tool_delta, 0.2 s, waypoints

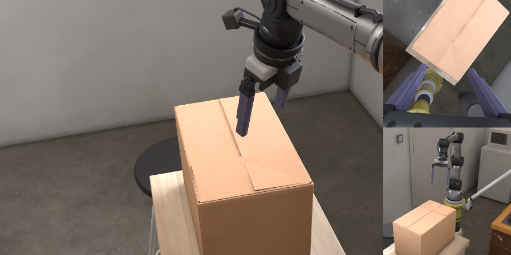R 69 482 727, -13 95 29, 75 -9 65, 80. Camera 866, -5 56 82, 100 9 0

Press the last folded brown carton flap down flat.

done
